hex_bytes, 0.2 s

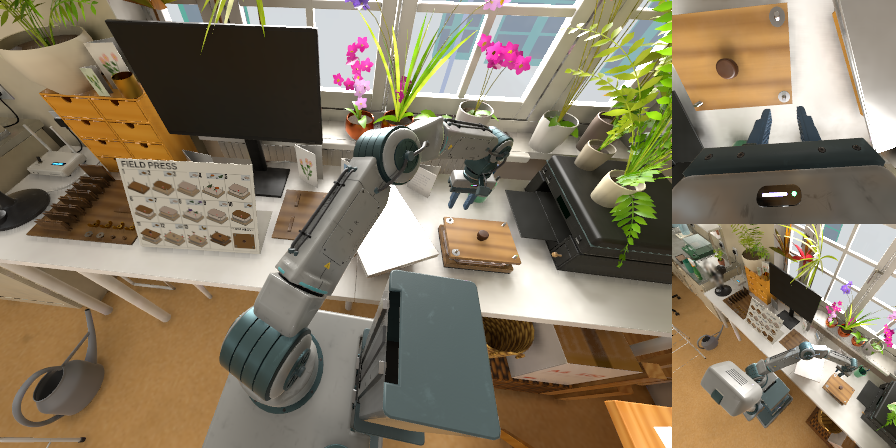R 388 619 550, 0 100 0, -99 0 11, 36. Base. Head -80 53. Camera 773, 0 80 61, 100 0 0

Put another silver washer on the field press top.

800800800800800800AC3833800800800800
